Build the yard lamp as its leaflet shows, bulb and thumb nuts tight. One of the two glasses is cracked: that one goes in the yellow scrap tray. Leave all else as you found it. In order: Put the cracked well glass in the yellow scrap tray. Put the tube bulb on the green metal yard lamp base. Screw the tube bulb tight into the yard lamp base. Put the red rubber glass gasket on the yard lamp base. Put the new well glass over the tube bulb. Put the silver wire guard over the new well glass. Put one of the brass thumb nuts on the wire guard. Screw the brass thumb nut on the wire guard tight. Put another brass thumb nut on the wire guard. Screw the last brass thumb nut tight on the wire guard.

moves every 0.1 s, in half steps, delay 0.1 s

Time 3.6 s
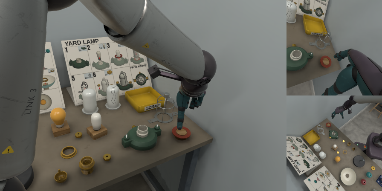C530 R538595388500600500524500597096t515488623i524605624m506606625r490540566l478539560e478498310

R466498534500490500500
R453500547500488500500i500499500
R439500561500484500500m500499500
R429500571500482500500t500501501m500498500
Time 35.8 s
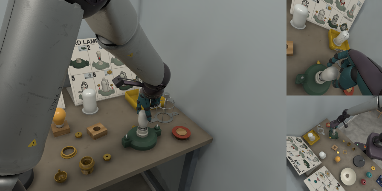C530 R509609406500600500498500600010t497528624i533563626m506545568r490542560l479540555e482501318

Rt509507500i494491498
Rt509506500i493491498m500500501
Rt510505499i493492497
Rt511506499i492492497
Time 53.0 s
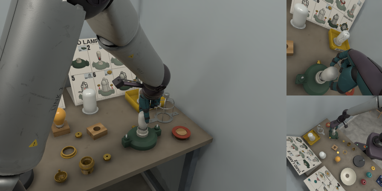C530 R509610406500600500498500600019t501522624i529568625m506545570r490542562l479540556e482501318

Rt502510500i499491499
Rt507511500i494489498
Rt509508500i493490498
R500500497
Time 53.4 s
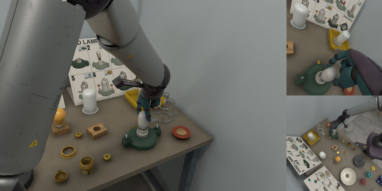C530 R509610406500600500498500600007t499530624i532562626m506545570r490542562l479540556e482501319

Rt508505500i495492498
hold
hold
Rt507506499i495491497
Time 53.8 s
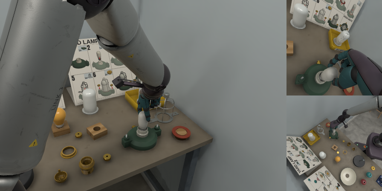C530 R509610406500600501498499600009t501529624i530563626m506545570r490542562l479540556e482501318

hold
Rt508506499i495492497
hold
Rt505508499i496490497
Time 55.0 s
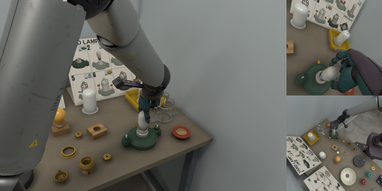C530 R509610406500600500498500600023t510519624i520571626m506545570r490542562l479540556e482501319

Rt502501501i497502500m500499503r500500502l500500501
Rt504501500i496502499m500499504r500498504l501498503
Rt507503500i494502499l500499504
Rt504507500i497495500
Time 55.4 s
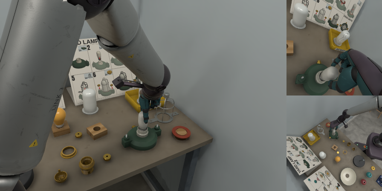C530 R509610406500600500498500600023t512520625i517573626m506544574r490541565l479539558e482501319

Rt502501500i499496500
Ri499495500
Rt501503499i500498499
Rt501509499i501494499m500500499l501500499
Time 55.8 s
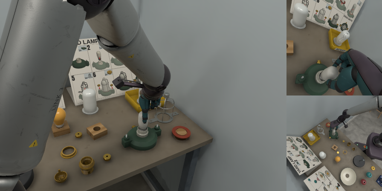C530 R509610406500600500498500600021t514520625i515569626m506544574r490540566l478539560e482501319

Rt501514498i501491498m500500497r500500497l501500497
Rt501515497i501488497
Rm500500497r500500497
Rm500500497r500500497l500500498
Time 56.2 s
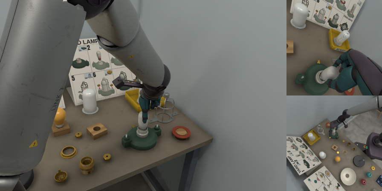C530 R509610406500600500498500600018t514522624i515568625m507544571r490540563l479539557e482501319

Rm500500497l500500498
Rm500500497r500500497l501501498
Rm500500497r500500497l501501498
hold
Rm500500497r500501497l500500498
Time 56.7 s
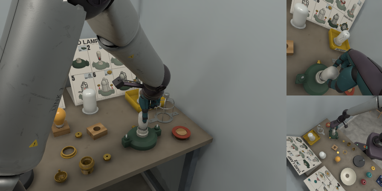C530 R509610406500600500498500600018t514522624i515568625m507544566r490540559l479540553e482501319

hold
hold
Rm500501498r499501499l500501499
hold
hold
Rr500502499l500501499
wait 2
Rt501510498i502490498m500500501r500499501l500500501
Rt500499500i500501500m500500502r500499502l500499502
Rt499495500i500505500m500500503r500499503
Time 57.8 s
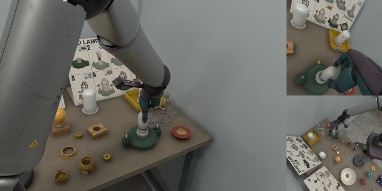C530 R509610406500600500498500600020t514521624i515568625m507545564r490542557l478542552e482501319

Rt495497500i505504500l501499502
Rt488500500i511500500m500500502r500500502l501500502
Rt484505500i516495500m500500502
Rt485508500i514493500r500499502
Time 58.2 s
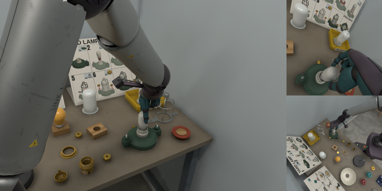C530 R509610406500600500498500600021t500521625i528569625m507545567r490542560l479541554e482501319

Rt494510500i507492499m500500502l500500501
Rt503512500i498489498
Rt509514499i493487497r500500501
Rt511509500l500500501
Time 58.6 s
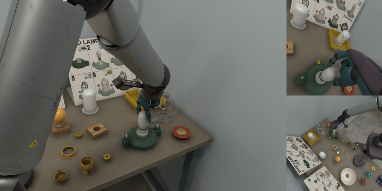C530 R509610406500600500498500600007t498531625i531562625m507545569r490541561l478541555e482501319

Ri494490497m500500501
Rt510506500i493491497
Rt511507499i493491497
Rt512507498i492491496
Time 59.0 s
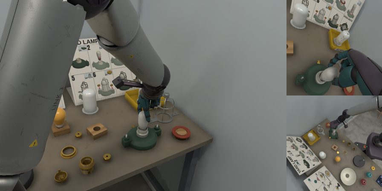C530 R509610406500600500498500600012t502527625i527564626m507545569r490541562l478541556e482501319

Rt512508497i492490496
Rt512510497i492490496r500500501
Rt511511497i493489497
Rt509513497
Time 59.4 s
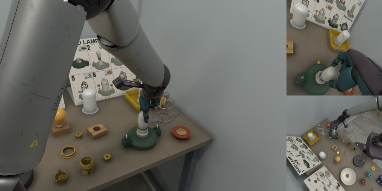C530 R509610406500600501498499600018t512522625i517567625m507545569r490541563l478541556e482501318

Rt503500500i496501500
Rt501497500i499503500
Rt499495500i499505500
Rt497497500i502504500
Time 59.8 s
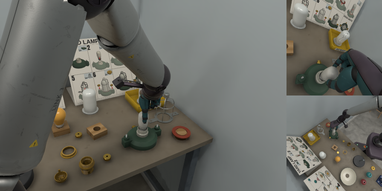C530 R509610406500600500498500600023t514520625i515570625m507545569r490541563l478541556e482501318

Rt491499500i509501500
Rt485504500i515496500
Rt484508500i516492500
Rt490509499i510492499
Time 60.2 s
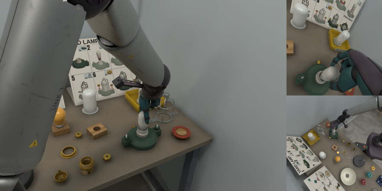C530 R509610406500600500498500600021t499521625i529569626m507545569r490541563l478541556e482501319

Rt500511500i501490499
Rt507513499i494488497
Rt509513500i492487497
Rt510507500i493490497
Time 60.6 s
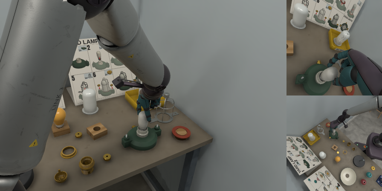C530 R509610406500600500498500600007t498531624i531562625m507545569r490541563l478541556e482501319

Rt511506500
Rt511506499i493491496
R500500497t512507498i493491496
Rt512508498i492490496
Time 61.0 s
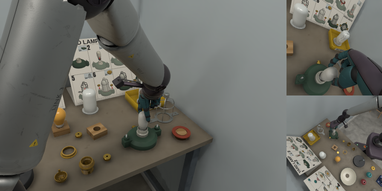C530 R509610406500600500498500600012t503527625i527565625m507545569r490541563l478541556e482501319

Rt512509498i492490497
Rt512510498i493489497
Rt511511497i495488497
Ri497488497
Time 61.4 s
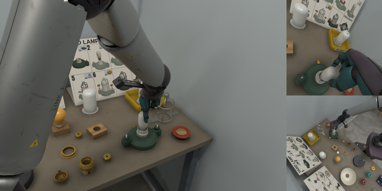C530 R509610406500600501498499600017t512524625i517568626m507545569r490541563l478541556e482502319

Rt502497499i498502499
Rt500494500i499505500
Rt498494500i501505500
Rt493497500i506502500
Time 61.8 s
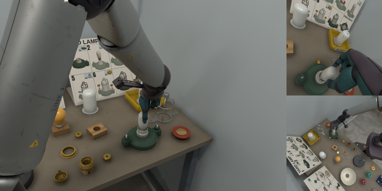C530 R509610406500600500498500600024t514519625i515572625m507545569r490541563l478541556e482501319

Rt487502500i513498500
Rt483507500i516493500
Rt487509500i512492500
Rt495510500i504491499
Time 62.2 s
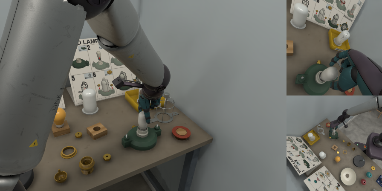C530 R509610406500600500498500600018t497523625i532567625m507545569r490541563l478541556e482501319

Rt505512500i497489498
Rt510514499i493487497
Rt511508500i494490498
Ri494491497
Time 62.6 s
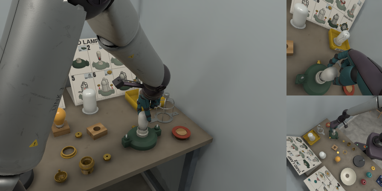C530 R509610406500600500498500600008t498530625i530561625m507545569r490541563l478541556e482501319

R500500497t511506500i494491497
Rt511507498i493492496
Rt512508498i492492496
Rt512509497i492491496
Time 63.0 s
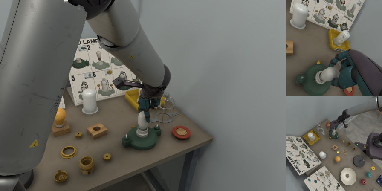C530 R509610406500600501498499600013t504526625i525564625m507545569r490541563l478541556e482502319

Rt512510498i493490497
Rt511511497i495490497
Ri496489497
Rt503499499i497502500
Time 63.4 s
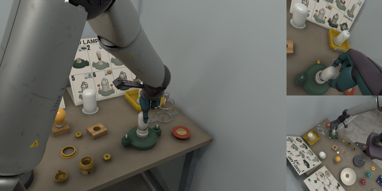C530 R509610406500600501498499600017t513523625i516566625m507545569r490541563l478541556e483502318

Rt501496499i499505500
Rt500495500i500506500
Rt496497500i503504500
Rt489500500i510500500
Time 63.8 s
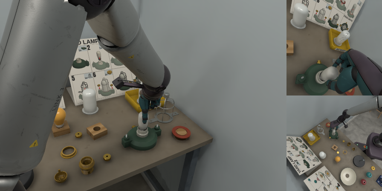C530 R509610406500600500498500600025t513518624i516572625m507545569r490541563l478541556e482502319

Rt484505500i515495500
Rt484508500i515492500
Rt492509500i508492500
Rt502511500i500490499
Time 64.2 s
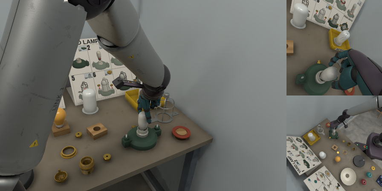C530 R509610406500600500498500600013t495526625i533564625m507545569r490541563l478541556e482502319

Rt509514499i494487497
Rt510513499i493487496
Rt510507500i494491497
Ri493491497
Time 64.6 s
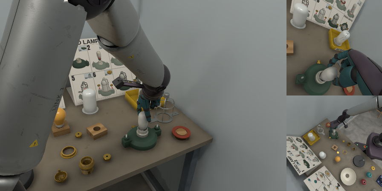C530 R509610406500600500498500600008t499530625i531561625m507545569r490541563l478541556e482502319

Rt511506499i492492497
Rt512507498i492492496
Rt512509498i492491496
Rt512510497i493490496
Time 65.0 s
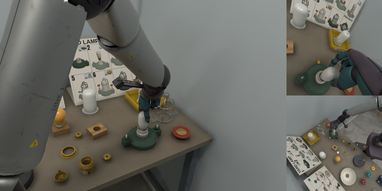C530 R509610406500600500498500600015t505525625i524565625m507545569r490541563l478541556e482502319

Rt511511497i493490497
R499498499t510512497i495489497
hold
Rt501497500i498503500
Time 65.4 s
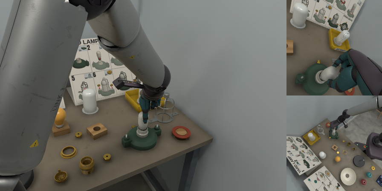C530 R509610406500600501498499600018t514523625i515567625m507545569r490541563l478541556e483502319

Rt499495500i499506500
Rt497495500i501506500
Rt492498500i508503500
Rt486503500i514497500
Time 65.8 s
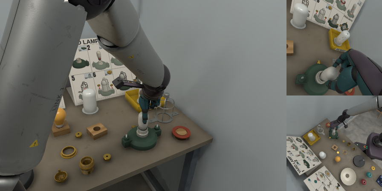C530 R509610406500600500498500600025t509518625i519572625m507545569r490541563l478541556e482502319

Rt483507500i516493500
Rt488509500i511492500
Rt498510500i503491499
Rt507513500i496488498
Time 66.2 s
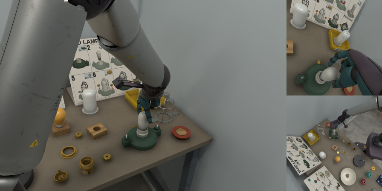C530 R509610406500600500498500600013t495526625i533564625m507545569r490541563l478541556e482502319

Rt510514499i493487497
R500500497t510508500i493490498
Rt510507500i493491497
Rt511507499i493491496
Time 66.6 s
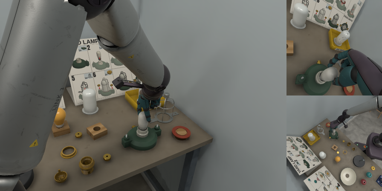C530 R509610406500600501498499600010t500528625i529563626m507545569r490541563l478541556e482502319

Rt512508498i493491496
Rt512508498i492491496
Rt512509497i492490496
Rt512511497i493489496
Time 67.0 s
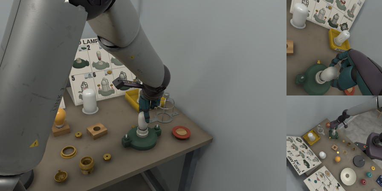C530 R509611406500600501498499600017t507523625i521567625m507545569r490541563l478541556e483502319

Rt511512497i495489497
Ri497488497
Rt502499500i497502500
Rt501496500i499504500
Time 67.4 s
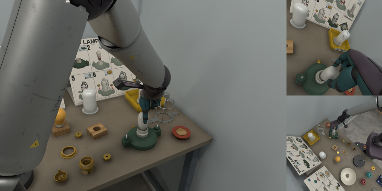C530 R509611406500600501498499600019t514522625i515568625m507545569r490541563l478541556e483502319

Rt499496500i500505500
Rt495498500i505503500
Rt488501500i511499500
Rt484506500i516494500
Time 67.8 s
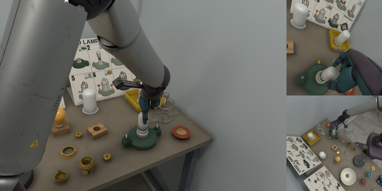C530 R509610406500600500498500600024t505519625i523571625m507545569r490541563l478541556e483502319

Rt485508499i514492500
Rt494509500i507491500
Rt503512500i498489499
Rt510514500i493487497
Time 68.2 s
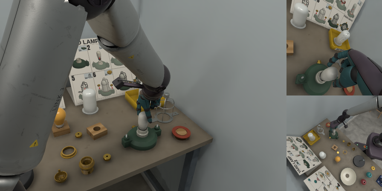C530 R509610406500600500498500600007t498530625i532561625m507545569r490541563l478541556e482502319

Rt511509500i493490497
Rt510506500
Rt510505499i494492496
Rt510506498i493492496
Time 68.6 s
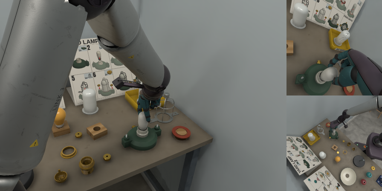C530 R509611406500600500498500600009t502529625i529562625m507545569r490541563l478541556e483502319

Rt511506498i492492496
Rt511507498i492491497
Rt511509498i493491497
Rt510510497i494490497
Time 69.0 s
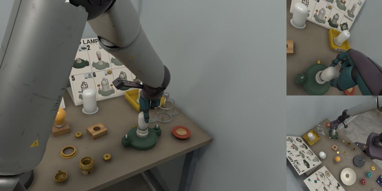C530 R509611406500600500498500600015t508525625i521566625m507545569r490541563l478541556e483502319

Rt509511497
Rt503498500i496502500
Rt501495500i498504500
Rt500494500i499506500
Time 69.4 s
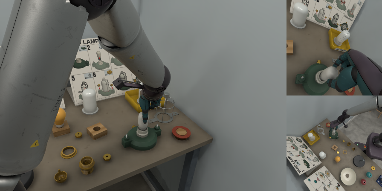C530 R509611406500600501498499600019t513522625i515568625m507545569r490541563l478541556e483502319

Rt498496500i503504500
Rt491499500i509501500
Rt485504500i515496500
Rt484508500i516493500
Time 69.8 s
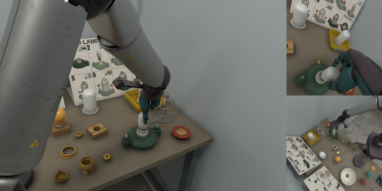C530 R509610406500600500498500600024t505519625i524571625m507545569r490541563l478541556e482502319

Rt490509500i509492500
Rt500511500i501490499
Rt507513499i494488497
Rt510513499i493487496
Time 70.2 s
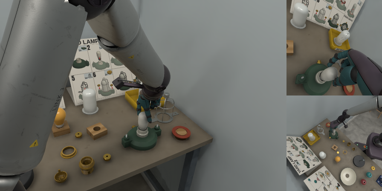C530 R509610406500600500498500600008t497530625i532562625m507545569r490541563l478541556e482502319

R500500497t510507500i493489497
Rt510505500i493490497
Rt511505500i493491497
Rt512506499i493490496
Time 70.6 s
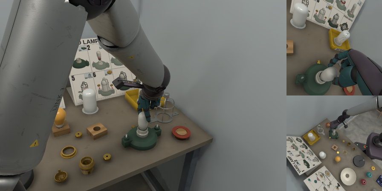C530 R509610406500600501498499600010t501529625i528564626m507545569r490541563l478541556e483502319

Rt512507498i492490496
Rt512507497i492490496
Rt512509497i493489496
Rt511510497i495488496
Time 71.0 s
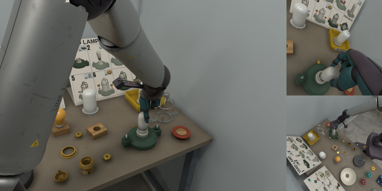C530 R509611406500600501498499600016t510525624i518567625m507545569r490541563l478541556e483502319

Ri497488497
Rt502496500i497502500
Rt500494500i499505500
Rt499494500i501505500
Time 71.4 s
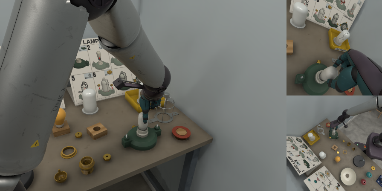C530 R509611406500600501498499600022t513520624i515571625m507545569r490541563l478541556e483502319

Rt494497500i507502500
Rt488501500i513498500
Rt483506500i516494500
Rt487509500i512492500
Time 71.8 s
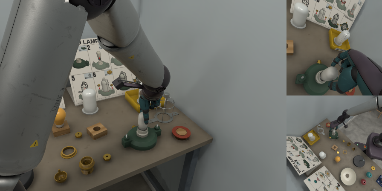C530 R509611406500600500498500600022t502520625i527570625m507545569r490541563l478541556e483502319

Rt495510500i504491499
Rt505512500i497488498
Rt510513500i493487497
Rt511508500
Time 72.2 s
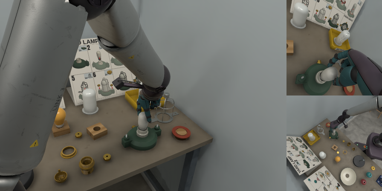C530 R509611406500600500498500600008t498530625i531561625m507545569r490541563l478541556e483502319

Ri494491497
Rt511507499i493491496
Rt511507498i492492496
Rt512508498i492492496
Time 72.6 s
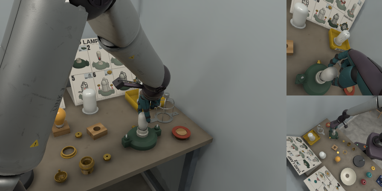C530 R509611406500600500498500600013t503526625i526564625m507545569r490541563l478541556e483502319

Rt512509498i492491497
Rt512510498i493490497
Rt512511497i495490497
Rt511512497i497489497
